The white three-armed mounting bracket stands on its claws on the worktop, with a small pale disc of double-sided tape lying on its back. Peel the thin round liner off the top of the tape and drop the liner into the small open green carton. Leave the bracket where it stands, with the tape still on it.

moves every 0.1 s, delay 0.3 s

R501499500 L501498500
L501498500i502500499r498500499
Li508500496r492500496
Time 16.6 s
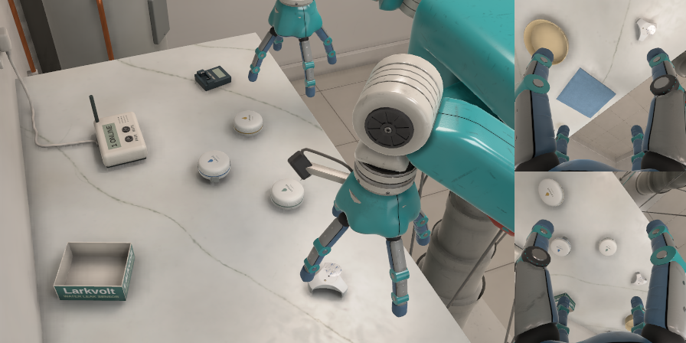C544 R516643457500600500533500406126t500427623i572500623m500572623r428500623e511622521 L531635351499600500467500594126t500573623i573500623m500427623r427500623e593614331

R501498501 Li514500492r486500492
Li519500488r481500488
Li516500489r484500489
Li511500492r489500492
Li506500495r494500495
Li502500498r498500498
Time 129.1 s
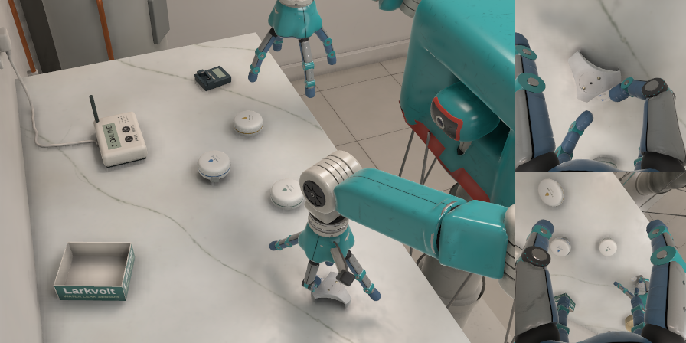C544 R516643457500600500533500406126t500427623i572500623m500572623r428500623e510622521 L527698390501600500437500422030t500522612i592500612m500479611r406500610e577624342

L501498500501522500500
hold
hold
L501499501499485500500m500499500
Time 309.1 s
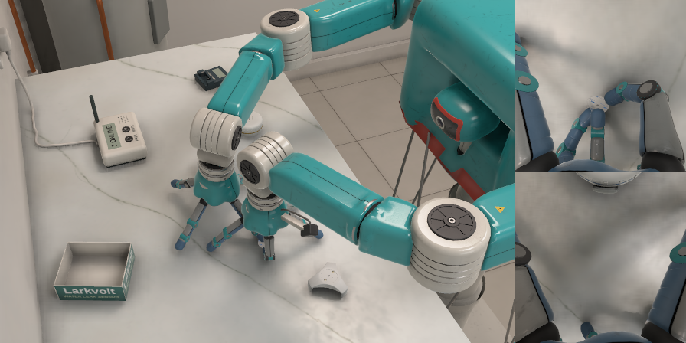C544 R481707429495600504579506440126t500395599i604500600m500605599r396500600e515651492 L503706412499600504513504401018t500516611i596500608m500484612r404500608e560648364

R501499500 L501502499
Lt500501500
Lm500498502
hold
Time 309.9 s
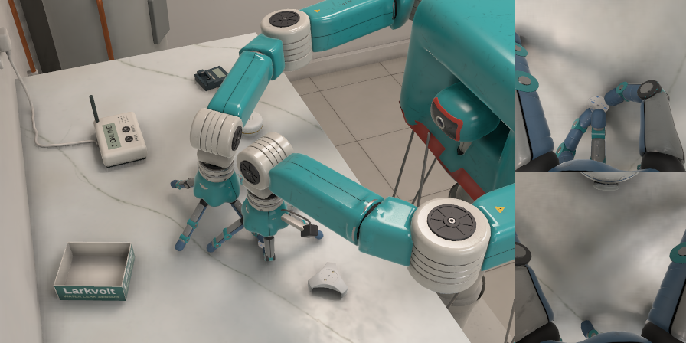C544 R481707428495600504580506440126t500395599i604500600m500605599r396500600e515651491 L503706412499600504513504401018t500516611i596500608m500484611r404500608e560648364

R500499499
hold
R500498498
R499497499 Lt500502501
R499496500m500502497 L501501500501500500500
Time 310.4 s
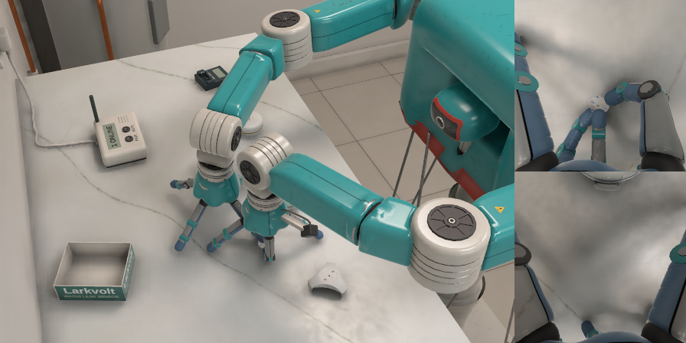C544 R481707428495600504580506440126t500395599i604500600m500605599r396500600e515651491 L503706412499600503513504401018t500516611i596500608m500484611r404500608e560648364

R497496502m500501499
R496496503 Lt500502502
R497496503m500501499
R498496503 Lm500497503
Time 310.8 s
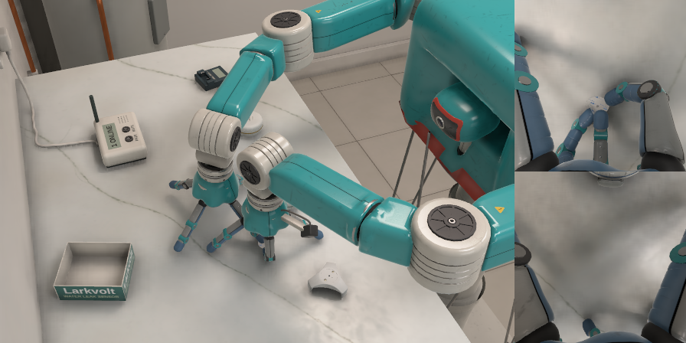C544 R480706428495600504580506440126t500395599i604500600m500605599r396500600e516651490 L503706412499600504513504401019t500516611i596500608m500484611r404500608e560649364

hold
hold
hold
hold
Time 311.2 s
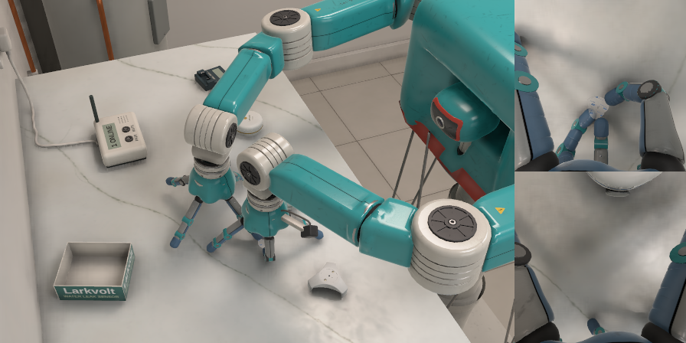C544 R479705429495600504580506440126t500395599i604500600m500604601r396500600e515650491 L503706412499600504513504401019t500516611i596500608m500484611r404500608e560649364

L501502499
hold
hold
R496490505
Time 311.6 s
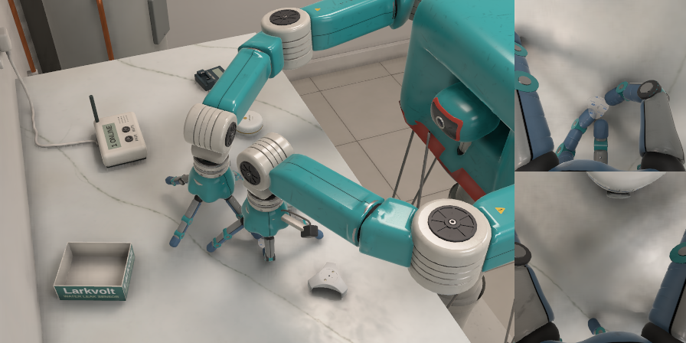C544 R479705429495600504580506440126t500395599i604500600m500604600r396500600e515650491 L503706412499600504513505401019t500516611i596500608m500484611r404500608e560649364

R491480511500501500500
R490469521499501499500 Lt500502502
R493462529499501499500
R499461536499502499500e486480539 L501502500498499499500
R506463538 L501501500497500499500
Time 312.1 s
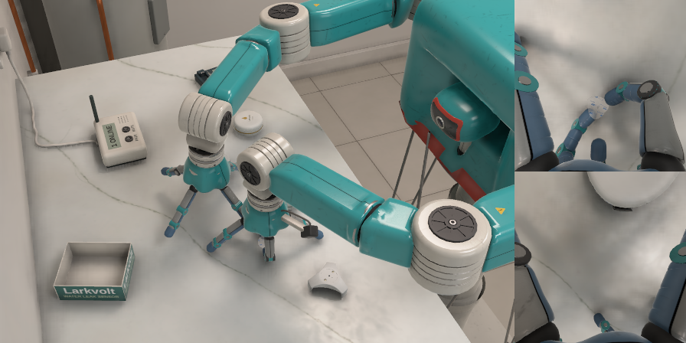C544 R476699432495600503579506439126t500395599i604500601m500604600r396500600e514648493 L503706412499600505513505401019t500516611i596500608m500484611r404500608e560649363

R512466540500501498500 L501501500497500499500m500498502
R517468540500501498500 L501501500497500500500
R521471540499501498500 L501501500496500500500
R522473540499501498500e502481546 L501501500496500499500
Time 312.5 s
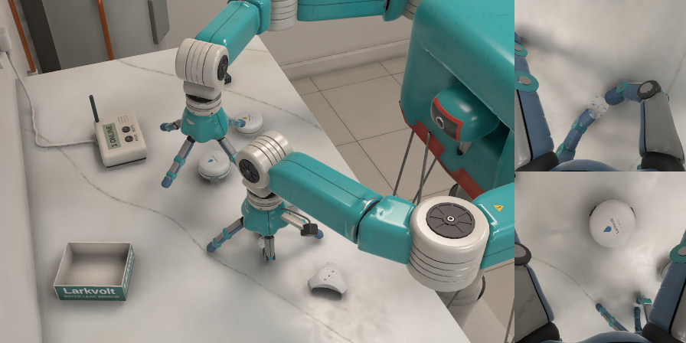C544 R476685445496600502578504438126t500395599i604500601m500604600r396500600e509641509 L503706412500600502514502401019t500516612i596500608m500484611r404500608e560648364

R521477536500502498500e504481539 L501501500497500499500m500497502
R519482529e505488531 L501501500497500500500
R515487521500501498500 Lt500499499
R510490515
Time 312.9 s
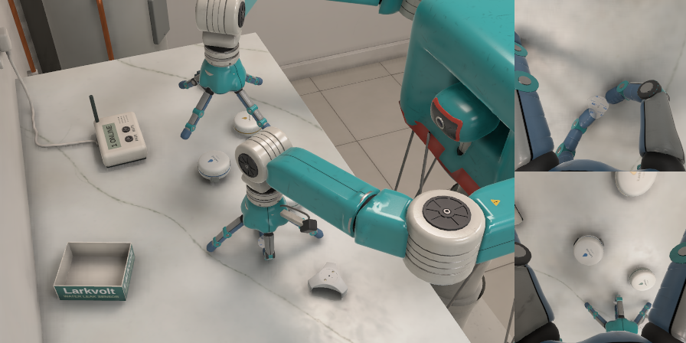C544 R486672465498600501577502436126t500395599i604500601m500604600r396500600e509635529 L503706412501600497514497401020t500517613i596500608m500484611r404500608e559647366

R505494508
Lt500499499
hold
hold
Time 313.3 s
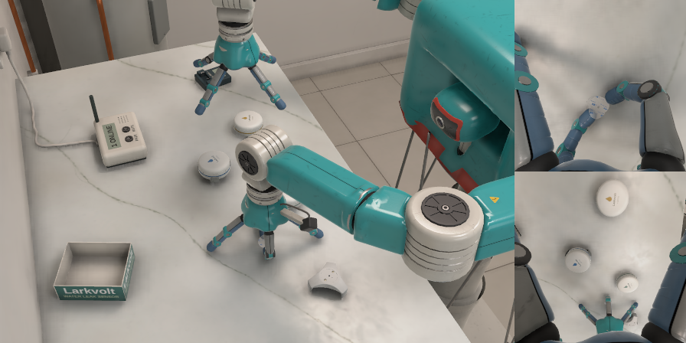C544 R492667473500600501576501435126t500395599i604500601m500604600r396500600e510631539 L504706412501600495513495401020t500517612i596500608m500484610r404500608e559647367

L500500499498500499500
L500500499496500499500m500496503
R501498500 L501500500496500499500
L501500500496500500500m500496504
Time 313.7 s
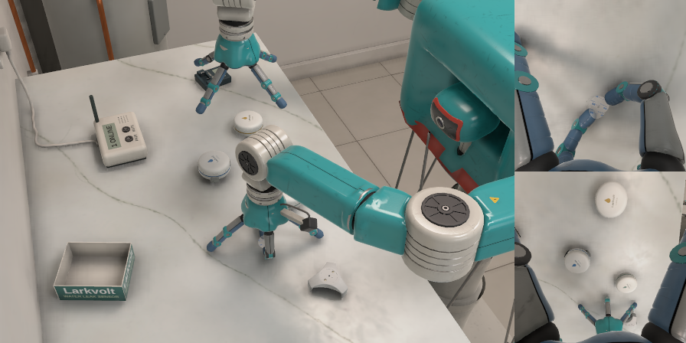C544 R492667473500600501576501435126t500395599i604500601m500604600r396500600e511631540 L504706412501600495513495401019t500516611i596500608m500484610r404500608e559647367

hold
hold
hold
hold
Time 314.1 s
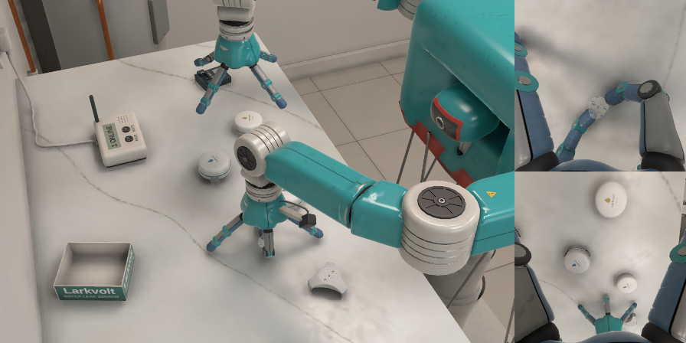C544 R492667473500600501576501435126t500395599i604500601m500604600r396500600e511631540 L503706411501599490513490401019t500516611i596500608m500484611r404500608e558646370

hold
L501501501
L500501502t500496500m500502502
L500500503t500497499m500503499r501500501
L500500503t500491494i498500502m500512492r503500503
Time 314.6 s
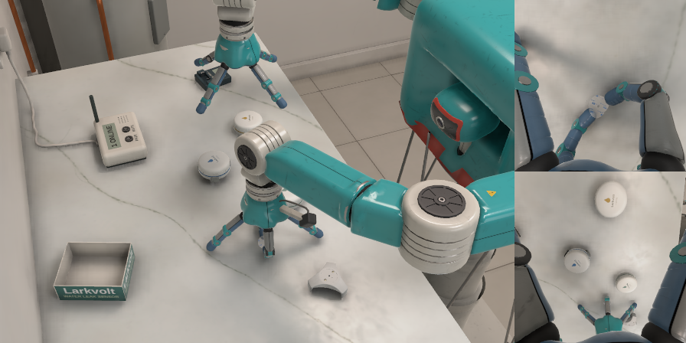C544 R492667473500600501576501435126t500395599i604500601m500604600r396500600e511631540 L503706411501599490513490401019t500516611i596500608m500484611r404500608e558646370

Lt500485488i495500504m500521482r505500504
Lt500487490i494500505m500519484r505500504
Lt500492496i495500504m500512493r505500504
Lt500495498i495500504m500508496r505500504
